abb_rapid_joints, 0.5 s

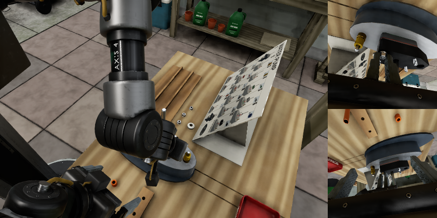R joints 87 27 -97 119 -48 -16 102, 469 -9 992, 17 56 -81, -96 29 0, 110. L joints 106 -9 -139 86 -69 16 -100, 543 159 948, 6 47 -88, -99 13 0, 12. Torso joints 790. Base. Camera 602 -128 1468, -18 61 -77, 94 34 5
T_ROB_R: MoveAbsJ [86.9,26.6,-97.4,118.7,-48.0,-16.4,101.6], vmax, fine, tool0;
T_ROB_R: g_MoveTo 109.9;
T_ROB_L: MoveAbsJ [105.9,-8.8,-138.9,85.6,-68.8,16.3,-100.5], vmax, fine, tool0;
T_ROB_L: g_MoveTo 12.1;
Set_torso [790.1];
Set_base [0.0,0.0,0.0];

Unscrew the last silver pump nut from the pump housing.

T_ROB_R: MoveAbsJ [86.9,26.6,-97.4,118.8,-48.1,-16.5,101.7], vmax, fine, tool0;
T_ROB_L: MoveAbsJ [102.4,-9.2,-138.1,73.2,-74.9,27.5,-91.2], vmax, fine, tool0;
T_ROB_L: g_MoveTo 0.1;
